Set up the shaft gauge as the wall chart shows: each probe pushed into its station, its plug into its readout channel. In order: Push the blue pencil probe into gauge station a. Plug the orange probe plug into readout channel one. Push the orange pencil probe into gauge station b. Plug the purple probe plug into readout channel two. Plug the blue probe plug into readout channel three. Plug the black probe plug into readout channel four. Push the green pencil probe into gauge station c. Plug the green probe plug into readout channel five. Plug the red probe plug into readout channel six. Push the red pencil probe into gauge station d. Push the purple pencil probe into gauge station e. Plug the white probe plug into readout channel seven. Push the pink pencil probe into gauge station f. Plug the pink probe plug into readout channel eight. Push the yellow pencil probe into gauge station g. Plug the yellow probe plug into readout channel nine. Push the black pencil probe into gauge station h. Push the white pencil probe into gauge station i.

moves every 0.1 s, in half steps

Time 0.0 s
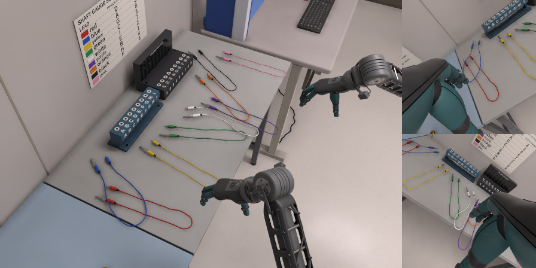C549 R606718470499600500410500543096t515488623i521606624m504606625r487607622e703716483 L525725380500600500590500457096t515512623i521394624m504394625r487393622e577722295

hold
Rm500498500
Ri498500500m500481499r500489501
Ri496500500m500456485r500458494
Ri495500500m502446462r502437467
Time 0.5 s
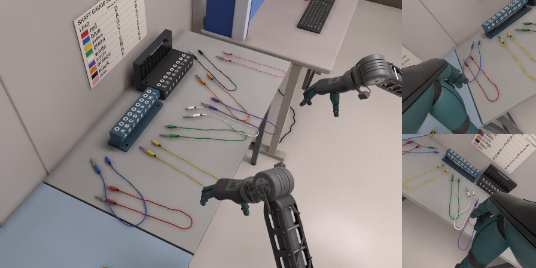C549 R606718470499600500410500543090t515488623i519605624m504582622r487588622e703716483 L525725380500600500590500457096t515512623i521394624m504394625r487393622e577722295

Rm502461457r503451448
Ri498500500m502484471r502480459
Rr501497481
Rm500499494r500499493
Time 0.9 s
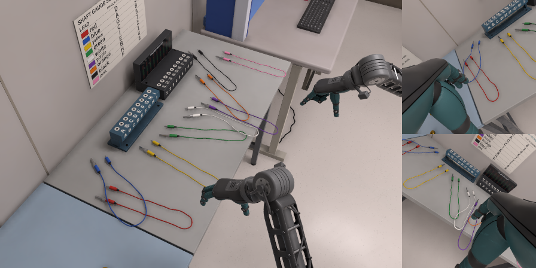C549 R606718470499600500410500543071t515488623i515605624m506544579r490540571e703716483 L525725380500600500590500457096t515512623i521394624m504394625r487393622e577722295

Rt500501500i500499500m500500495r500500495
R496504488504496501500t500504501i500496501r500501496 L506500491500506500500
R494508467508490501500t500509503i500491503m500500497r500500497 L513502479500514500500
R490514444514484501500i500493502r500500499 L520504467500522500500
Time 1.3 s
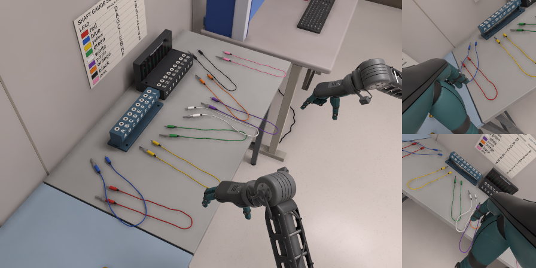C549 R605719466499600504408497538062t515494625i515599626m506544573r490540565e702717483 L527726377500600500587500451096t515512623i521394624m504394625r487393622e577723293

R486518432518478503500t500503501i500498501m500500501 L525504458500528500500
R484520422520474504500t500501500i500499500m500500501 L527506453500532500500
R483520418522474504500t500509501i500491501m500500499r500501499 L529506449500534500500
R482522415522474504500t500501499i500498499m501500500r500500501 L530506447501536498500
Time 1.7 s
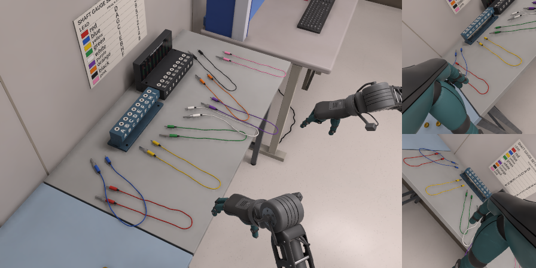C549 R602723449494598520402490519052t515501626i515592627m506544573r490540565e696721481 L533727367499600501572501431096t515512623i521394624m504394625r487393622e580726280

R482522415522472504500t500501499i500500499m500500501r500500501 L531506448499536497500
R482522415522472504500i500501499m500500501 L531506448498536499500
R481522417523474503500t500503500i500497500 L531506448500534500500
R484524416523474503500i500496499 L530506447501534498500
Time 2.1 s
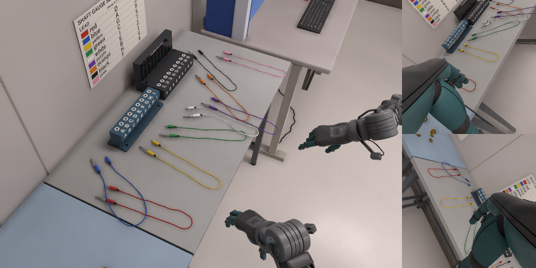C549 R597728431486593534401486497051t515501625i516592626m506544574r490540566e684725477 L540728355499600500551501414096t515512623i521394624m504394625r487393622e584727266

R484522416522472504500t500503499i500496496 L530506447501536498500
R483522418522472504500t500506495i499495494 L531506448500536500500
R483522418522474504500t499509487i499495491 L531506448498536499500
R483524418522474504500t501512488i500493494 L531504448499536497500
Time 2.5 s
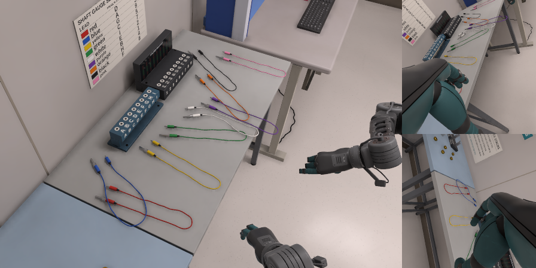C549 R593732416476586545404486477040t515509619i515585619m506544574r490540566e673729470 L546730345499600500529500404096t515512623i521394624m504394625r487393622e590727255

R483524418522472504500t501509499i501492498m500500498r500500498 L531504448501534498500
R483524418523472503500t500499499i501497493m499500500r500501500e447502466 L531506450500534500500
R483524418523474503500t500502492i501498491m500500501r500500501e446498463 L528506451498534499500
R483524418522474504500t501506491i501494493m500500501r500500501 L523506458499528497500
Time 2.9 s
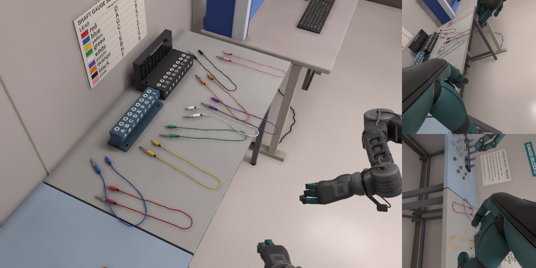C549 R589737398464577553411489456030t516515612i516578610m506543574r490540566e661730462 L553731334499600500502500400096t515512623i521394624m504394625r487393622e596725245

R485524419522472504500t499502499i499500500 L520504465501522498500
R486524421520472504500t500506498i501492498m500500498r500500498 L513504477500516500500
R485522425520474504500t501503498i501494499m501500500r500500499 L506502491
R485518436518478503500t501506497i501494499m500500501r500500501 L500500500
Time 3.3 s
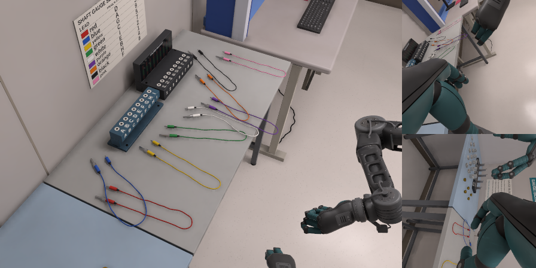C549 R585742380451566556422496437020t516522607i517570607m506544573r490540565e651731453 L556731329500600500490500400096t515512623i521394624m504394625r487393622e599724242

R489516446514482501500t500501499i500496500m500500501r500500501
R494510465510488502500i500497500
R499504487t500502500
Rt501504500
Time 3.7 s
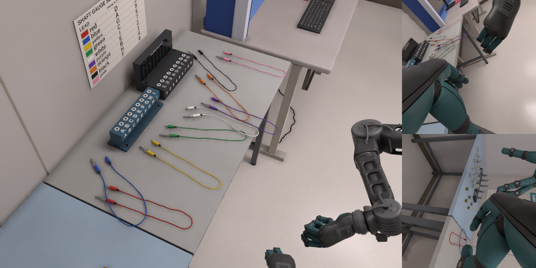C549 R583744372445561557428500430016t517524606i517566607m506543574r490540566e647730448 L556731329500600500491500400096t515512623i521394624m504394625r487393622e599724242

Rt500501500i500498500
R500500500t501503499i501495499m500500498r500500498
Rt500501500i500499500m500500499r500500499 B502500500
Rt500504499i500497499m500500498r500500499 B507500500
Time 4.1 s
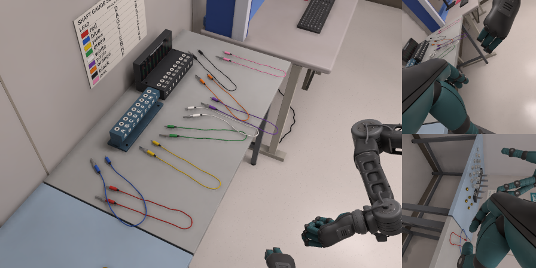C549 R583744373445561557428500430010t517528606i518564607m506543573r490540565e647730448 L556731329500600500491500400096t515512623i521394624m504394625r487393622e598724242

Rt500500501i499503501m500500501r500500501 B514500500
B521500500
B528500500
B535500500
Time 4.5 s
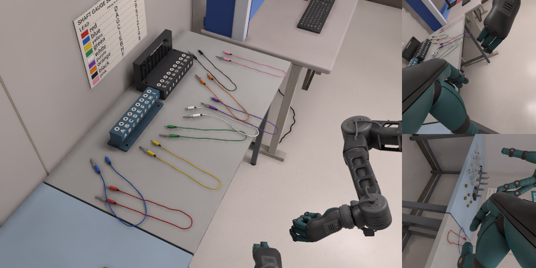C549 R574744377445561557428500430012t517528607i517566608m506543574r490540566e639730452 L546731333500600500491500400096t515512623i521394624m504394625r487393622e591724246

B541500500
B546500500
B551500500
B556500500
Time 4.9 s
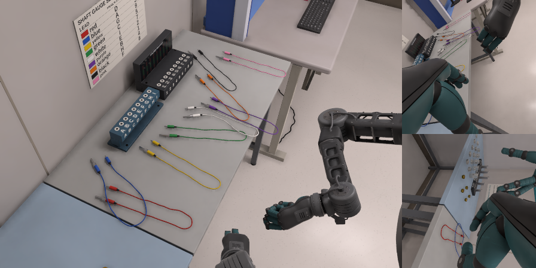C549 R555744386445561557428500430012t517528607i517566608m506543574r490540566e621730460 L527731342500600500491500400096t515512623i521394624m504394625r487393622e573724254

B560500500
B564500500
B567500500
B569500500
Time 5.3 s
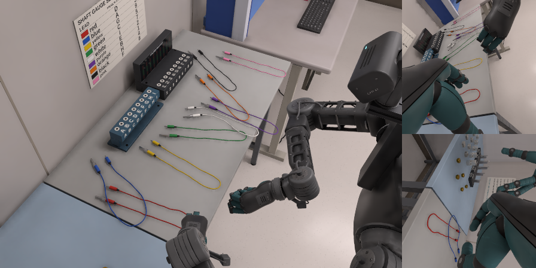C549 R529744398445561557428500430012t517528607i517566608m506543574r490540566e596730472 L501731355500600500491500400096t515512623i521394624m504394625r487393622e547724266

B570500500
B571501500
B572501500
B571500500
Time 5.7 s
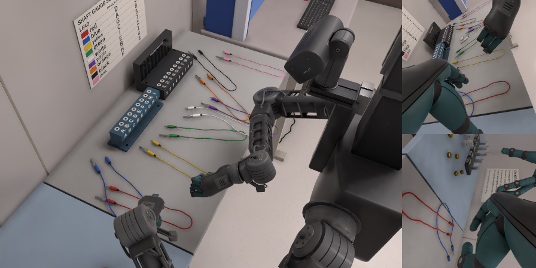C549 R500744411445561557428500430012t517528607i517566608m506543574r490540566e568730486 L473731368500600500491500400096t515512623i521394624m504394625r487393622e519724279

B570500500
B568500500
B565500500
B562500500
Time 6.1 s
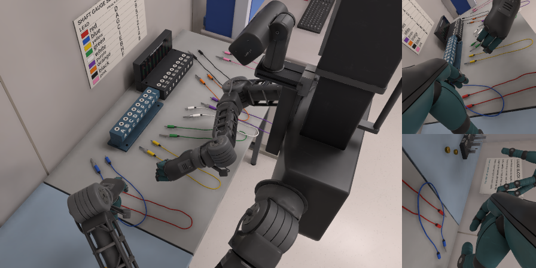C549 R473744424445561557428500430012t517528607i517566608m506543574r490540566e541730498 L446731381500600500491500400096t515512623i521394624m504394625r487393622e492724292

B559500500
B554500500
B549500500
B543500500
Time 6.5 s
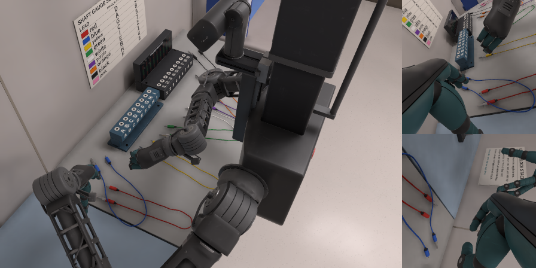C549 R452744434445561557428500430012t517528607i517566608m506543574r490540566e519730509 L425731391500600500491500400096t515512623i521394624m504394625r487393622e470724303

B538500500
B532500500
B525500500
B518500500
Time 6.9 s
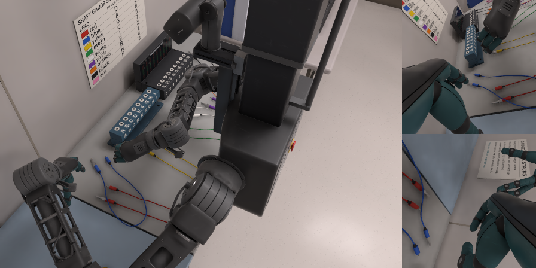C549 R440744440445561557428500430012t517528607i517566608m506543574r490540566e506730515 L413731396500600500491500400096t515512623i521394624m504394625r487393622e457724309

B511500500
hold
hold
hold
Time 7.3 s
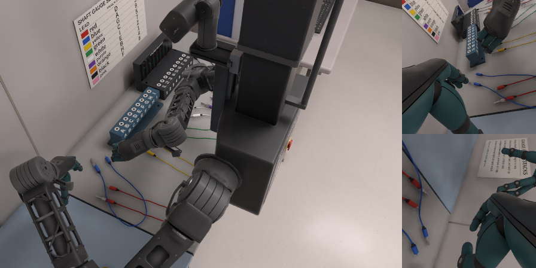C549 R439744440445561557428500430012t517528607i517566608m506543574r490540566e503730516 L412731397500600500491500400096t515512623i521394624m504394625r487393622e454724310

R482506508
R459512516
R443518525
R431524528
